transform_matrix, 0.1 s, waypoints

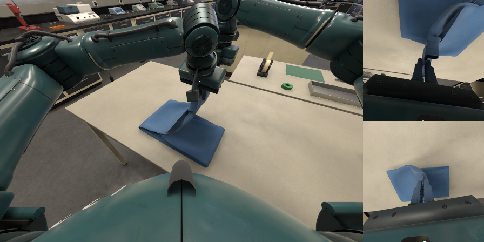R 539 -114 212, 0 6 -100, -50 -86 -5, 5. L 445 -69 208, 37 -17 -91, 50 87 4, 8. Base. Head 0 48. Camera 108 0 452, 67 0 -74, 0 -100 0
right matrix: 0.866 -0.501 0.003 0.539 -0.500 -0.864 0.059 -0.114 -0.027 -0.052 -0.998 0.212; gripper: 0.005
left matrix: -0.782 0.499 0.372 0.445 0.470 0.866 -0.174 -0.069 -0.409 0.038 -0.912 0.208; gripper: 0.008
base: 0.000 0.000 0.000
head: 0.001 0.838

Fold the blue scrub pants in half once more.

right matrix: 0.865 -0.501 -0.007 0.535 -0.500 -0.864 0.051 -0.120 -0.031 -0.040 -0.999 0.205; gripper: 0.007
left matrix: -0.785 0.498 0.368 0.442 0.466 0.866 -0.178 -0.074 -0.408 0.032 -0.913 0.200; gripper: 0.004
head: 0.007 0.834
